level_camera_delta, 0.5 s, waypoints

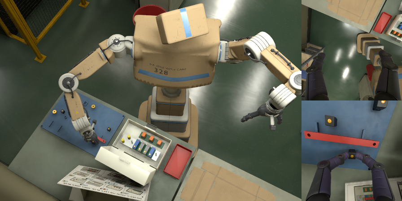R -359 1687 543, 0 100 0, 92 0 -38, 12, tips 0 -14 145, 0 15 146. L 447 1201 471, 0 100 0, -100 0 8, 126, tips 0 75 146, 0 -74 147. Base. Camera 1718, -1 90 43, 100 1 0

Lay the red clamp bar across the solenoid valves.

R500505500500500500489t500520490i500470484 L500500500500500500500
